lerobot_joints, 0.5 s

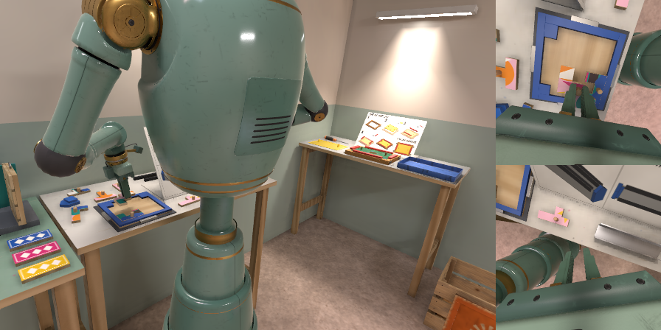R joints -10 53 -39 134 48 -86 50, 228 -221 146, 22 14 -97, 53 -85 -1, 20. L joints 15 23 -44 97 64 -101 -17, 335 123 80, 0 -17 -99, -100 2 0, 11. Torso joints 530. Base. Camera -574 494 516, 65 -69 -32, -71 -70 8
{"right_j1.pos": -9.8, "right_j2.pos": 53.3, "right_j3.pos": -39.4, "right_j4.pos": 134.0, "right_j5.pos": 48.2, "right_j6.pos": -86.4, "right_j7.pos": 50.4, "right_grip.pos": 18, "left_j1.pos": 14.6, "left_j2.pos": 23.1, "left_j3.pos": -44.1, "left_j4.pos": 96.8, "left_j5.pos": 64.4, "left_j6.pos": -101.0, "left_j7.pos": -17.0, "left_grip.pos": 10, "t1.pos": 529.8, "forward.pos": 0.0, "left.pos": 0.0, "turn_left.pos": 0.0}

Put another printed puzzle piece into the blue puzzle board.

{"right_j1.pos": -21.9, "right_j2.pos": 65.3, "right_j3.pos": -29.6, "right_j4.pos": 135.4, "right_j5.pos": 44.2, "right_j6.pos": -74.7, "right_j7.pos": 63.1, "right_grip.pos": 18, "left_j1.pos": 14.8, "left_j2.pos": 19.6, "left_j3.pos": -46.1, "left_j4.pos": 89.6, "left_j5.pos": 59.1, "left_j6.pos": -94.4, "left_j7.pos": -20.8, "left_grip.pos": 0, "t1.pos": 529.8, "forward.pos": 0.0, "left.pos": 0.0, "turn_left.pos": 0.0}
